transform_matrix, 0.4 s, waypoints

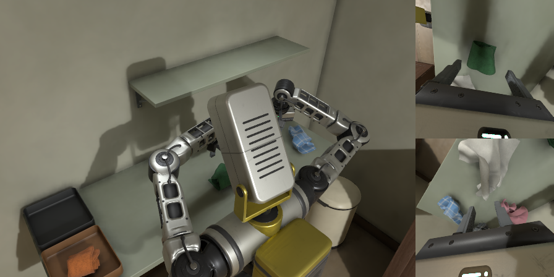R 343 -409 157, 20 -13 -97, 55 84 0, 44. L 377 -179 102, 10 0 -100, 100 0 10, 100. Base. Camera -303 468 917, 61 -52 -60, -65 -76 0
right matrix: -0.813 0.546 0.204 0.343 0.530 0.838 -0.132 -0.409 -0.242 0.001 -0.970 0.157; gripper: 0.044
left matrix: 0.000 0.995 0.098 0.377 1.000 0.001 -0.002 -0.179 -0.003 0.098 -0.995 0.102; gripper: 0.100
base: 0.000 0.000 0.000

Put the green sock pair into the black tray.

left matrix: -0.075 0.992 0.102 0.377 0.997 0.074 0.013 -0.173 0.006 0.103 -0.995 0.022
